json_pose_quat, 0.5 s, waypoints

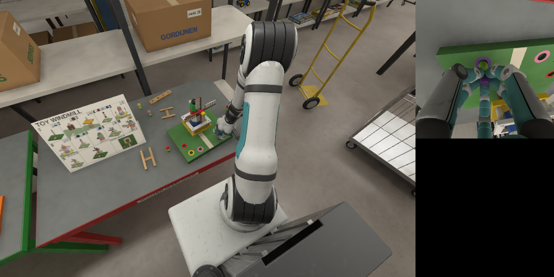R 476 -175 83, 22 16 -96, 72 64 27, 13, tips 0 -15 146, 15 -5 146, 9 11 146, -8 11 147, -13 -4 146. Base. Camera 5 153 888, 49 -25 -83, -46 -89 0
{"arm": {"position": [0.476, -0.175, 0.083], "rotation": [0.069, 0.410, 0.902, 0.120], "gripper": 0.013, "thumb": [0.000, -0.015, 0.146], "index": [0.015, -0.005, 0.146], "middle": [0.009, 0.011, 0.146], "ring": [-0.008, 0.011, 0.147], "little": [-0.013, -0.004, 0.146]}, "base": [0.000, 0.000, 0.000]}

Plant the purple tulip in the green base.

{"arm": {"position": [0.475, -0.175, 0.076], "gripper": 0.000, "thumb": [0.000, -0.007, 0.141], "index": [0.002, -0.002, 0.139], "middle": [0.003, 0.002, 0.140], "ring": [-0.002, 0.002, 0.142], "little": [-0.002, -0.002, 0.140]}}
